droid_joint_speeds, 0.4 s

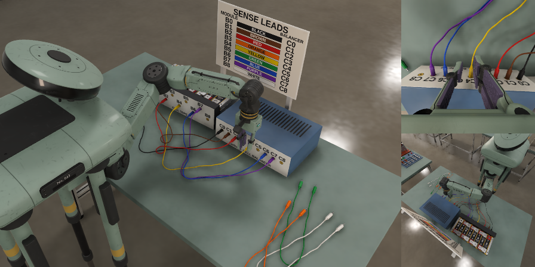R joints -20 111 83 95 -111 -94 -80, 664 -259 108, 0 0 -100, -5 100 0, 22. Torso joints 564. Base. Camera -273 -847 1138, 56 49 -67, 66 -75 0

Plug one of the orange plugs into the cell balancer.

[0.59, 0.01, 0.16, -0.30, 0.02, 0.03, -0.34, 0.81, -0.001, 0.000, 0.000, 0.000]
